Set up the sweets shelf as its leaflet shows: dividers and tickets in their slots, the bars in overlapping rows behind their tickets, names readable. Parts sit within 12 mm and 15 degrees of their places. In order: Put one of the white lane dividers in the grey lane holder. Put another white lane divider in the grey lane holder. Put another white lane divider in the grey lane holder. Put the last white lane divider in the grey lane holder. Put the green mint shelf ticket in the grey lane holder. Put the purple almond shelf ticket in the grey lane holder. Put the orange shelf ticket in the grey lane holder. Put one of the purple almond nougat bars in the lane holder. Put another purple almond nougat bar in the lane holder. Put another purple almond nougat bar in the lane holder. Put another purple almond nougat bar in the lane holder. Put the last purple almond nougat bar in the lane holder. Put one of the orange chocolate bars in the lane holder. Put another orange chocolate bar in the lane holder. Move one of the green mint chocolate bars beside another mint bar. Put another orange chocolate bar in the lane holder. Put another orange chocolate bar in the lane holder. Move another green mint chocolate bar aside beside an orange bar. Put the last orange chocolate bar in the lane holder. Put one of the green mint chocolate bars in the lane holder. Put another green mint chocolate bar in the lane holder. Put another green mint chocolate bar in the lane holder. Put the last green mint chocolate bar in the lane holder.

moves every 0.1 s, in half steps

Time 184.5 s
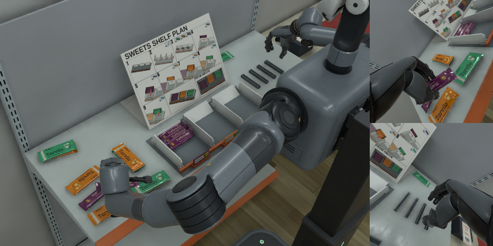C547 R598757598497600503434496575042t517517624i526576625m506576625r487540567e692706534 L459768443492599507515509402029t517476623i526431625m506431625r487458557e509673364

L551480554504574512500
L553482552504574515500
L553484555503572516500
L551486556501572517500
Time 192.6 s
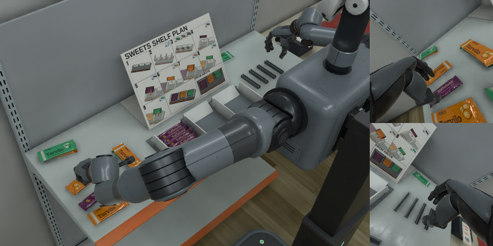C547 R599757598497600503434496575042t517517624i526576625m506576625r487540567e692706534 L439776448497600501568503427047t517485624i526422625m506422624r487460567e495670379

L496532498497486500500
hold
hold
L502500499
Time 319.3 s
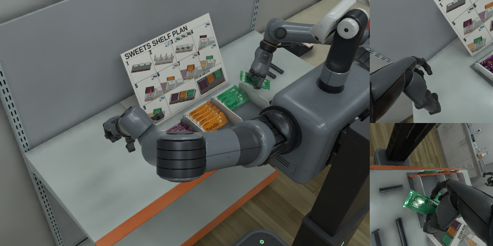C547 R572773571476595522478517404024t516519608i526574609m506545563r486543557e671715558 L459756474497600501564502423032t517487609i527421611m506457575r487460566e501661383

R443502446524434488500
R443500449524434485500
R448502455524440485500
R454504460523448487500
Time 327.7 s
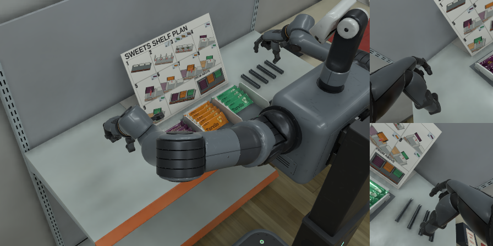C547 R587762597492599509434488574051t517500623i528592624m506544574r487540566e681739533 L459756474497600501564502423032t517487609i527421611m506457575r487460566e501661384

R408544441518500516500t500498501
R421544415517500515500
R440538394513500513500t500499500
R455530384512500511500
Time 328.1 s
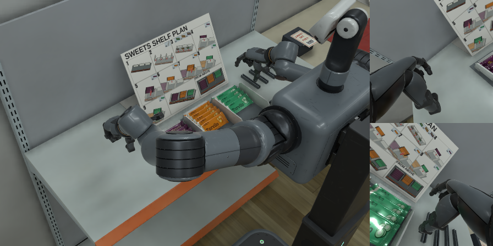C547 R569771580482596521437473572054t517498624i528594625m506544574r487540566e674751525 L459756474497600501564502423032t517487609i527421611m506457575r487460566e501661384

R463522388510500510500
R468520400508500509500
R476524429506500508500e498514456
R486528460507500505500e503506469
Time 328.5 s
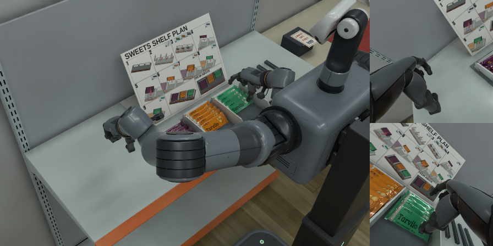C547 R562776559476593527439464570055t517498624i528594625m506544574r487540566e672757511 L459756474497600501564502423032t517487609i527421611m506457575r487460566e501661384

R495520484
hold
hold
hold
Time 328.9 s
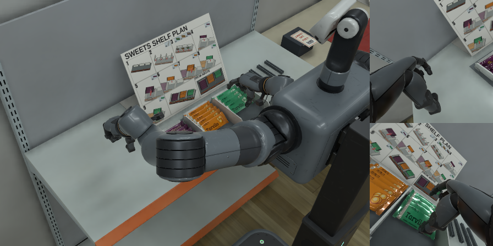C547 R561779557475593529439462570055t517498624i528594625m506544574r487540566e672757509 L459756474497600501564502423032t517487609i527421611m506457575r487460566e501661384

R500516503
R498532507
R498536507
R497530503
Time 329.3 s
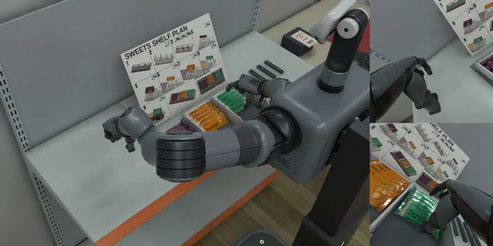C547 R561784558475593529439462570055t517498624i528594625m506544574r487540566e672758508 L459756474497600501564502423032t517487609i527421611m506457575r487460566e501661384

R496520501
R495512504
R492506506
R490504510
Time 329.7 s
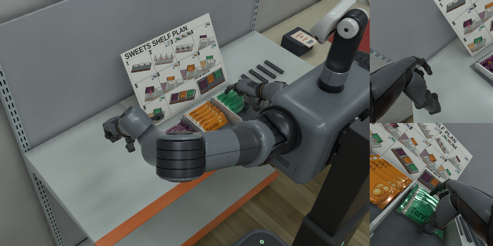C547 R560787558475593529439462570055t517498624i528594625m506544574r487540566e671758508 L459756474497600501564502423032t517487609i527421611m506457575r487460566e501661384

R492502509
R493502508
Rt500503501
hold
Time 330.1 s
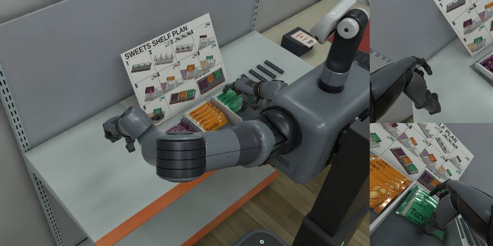C547 R558787560475593528439462570057t517496623i528594625m506544574r487540566e669759509 L459756474497600501564502423032t517487609i527421611m506457575r487460566e501661384

R500502500
R502502499t501504500
R505500496
R506500495
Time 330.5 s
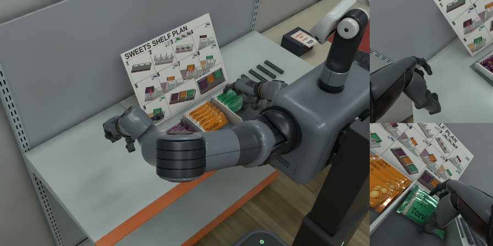C547 R559787559476593528439463570054t517499624i528594625m506544574r487540566e670759508 L459756474497600501564502423032t517487609i527421611m506457575r487460566e501661384

hold
Rt500499500
hold
Rt500498500
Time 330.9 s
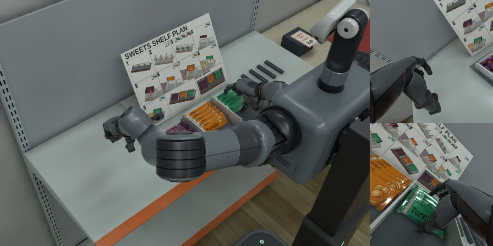C547 R559787559475593529439462570054t517499624i528594625m506544574r487540566e670759508 L459756474497600501564502423032t517487609i527421611m506457575r487460566e501661384

R500496500
R500476500
R500452503
R503442507e501494527
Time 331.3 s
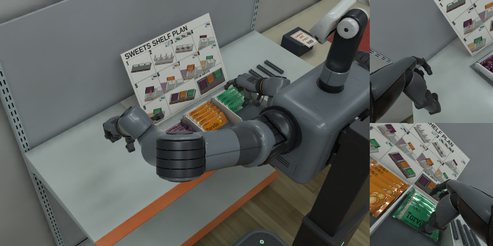C547 R559780559475592529439462570055t517498623i528594625m506544574r487540566e670759509 L459756474497600501564502423032t517487609i527421611m506457575r487460566e501661384

R511442517499500498500e504490533
R529452546493500495500
R551464575490500490500
R563468596487500487500
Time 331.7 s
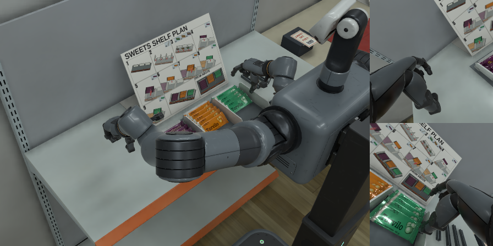C547 R567771571480595524437469572055t517498624i528594625m506544574r487540566e673754518 L459756474498600501564502423032t517487609i527421611m506457575r487460566e501661383

R567466605484500487500
R579460598483500485500
R588456583483500485500
R590458566483500485500
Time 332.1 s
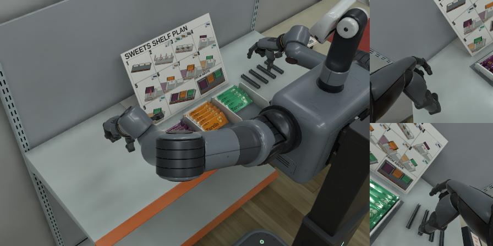C547 R585762591490599511435485574055t517498624i528594625m506544574r487540566e680743528 L459756474497600501564502423032t517487609i527421611m506457575r487460566e501661384

R584464553486500486500
R567474538488500489500
R547484523491500492500
R524494511
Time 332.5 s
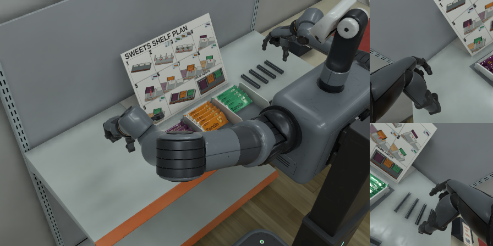C547 R599757598497600503434495575055t517498624i528594625m506544574r487540566e685736531 L459756474497600501564502423032t517487609i527421611m506457575r487460566e501661384

hold
hold
hold
hold
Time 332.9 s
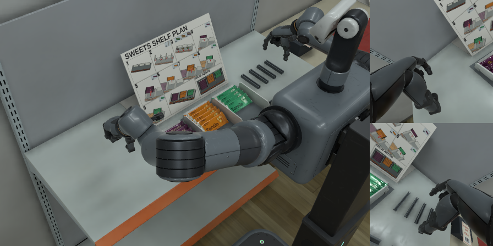C547 R599757598497600503434496575055t517498624i528594625m506544574r487540566e685736531 L459756474497600501564502423032t517487609i527421611m506457575r487460566e501661383

hold
hold
hold
hold
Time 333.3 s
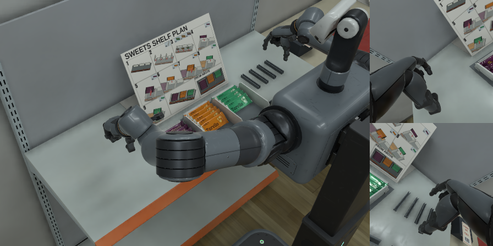C547 R599757598497600503434496575055t517498624i528594625m506544574r487540566e685736531 L459756474497600501564502423032t517487609i527421611m506457575r487460566e501661383

hold
hold
hold
hold
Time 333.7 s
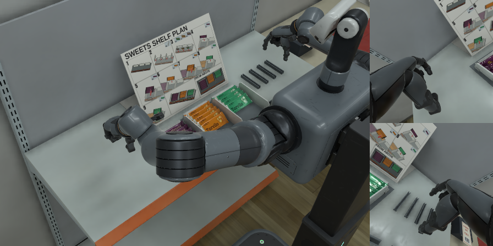C547 R599757598497600503434495575055t517498624i528594625m506544574r487540566e685736531 L459756474497600501564502423032t517487609i527421611m506457575r487460566e501661383

done
